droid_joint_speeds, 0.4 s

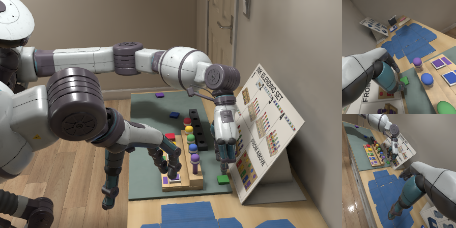R joints 88 112 -34 101 127 -75 -32, 500 -637 290, 0 0 -100, 87 50 0, 119, tips 21 -14 152, 30 130 154, 6 130 155. L joints 126 -3 -83 59 109 -65 -37, 781 -333 81, -2 -2 -100, 8 100 -2, 21, tips 22 -29 153, 22 -87 155, 9 -54 93. Torso joints 280. Base. Camera 443 -1235 763, 18 86 -48, 98 -22 -3

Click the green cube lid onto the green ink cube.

[0.00, 0.00, 0.00, -0.01, 0.00, 0.00, 0.00, 0.00, 0.000, 0.000, 0.000, 0.000, 0.000, 0.000, 0.000, 0.000, 0.000, -0.04, -0.03, -0.08, -0.05, 0.03, 0.08, -0.06, 0.83, 0.000, 0.000, 0.000, 0.000, 0.000, 0.000, 0.000, 0.000, 0.000, 0.000, 0.000, 0.000, 0.000]
